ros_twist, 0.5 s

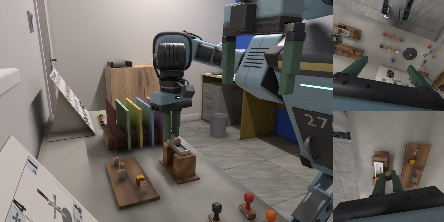R 440 -271 135, 0 0 -100, 98 21 0, 19. L 432 -6 312, 0 0 -100, 0 100 0, 110. Base. Camera 735 265 365, -45 -86 -26, -89 46 -1

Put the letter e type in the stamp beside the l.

right_twist: {linear: {x: -0.060, y: -0.017, z: -0.019}, angular: {x: -0.02, y: 0.00, z: -0.53}}
right_gripper: {position: 0.000}
left_twist: {linear: {x: 0.000, y: 0.000, z: 0.000}, angular: {x: 0.00, y: 0.00, z: 0.00}}
left_gripper: {position: 0.110}
cmd_vel: {linear: {x: 0.000, y: 0.000}, angular: {z: 0.000}}
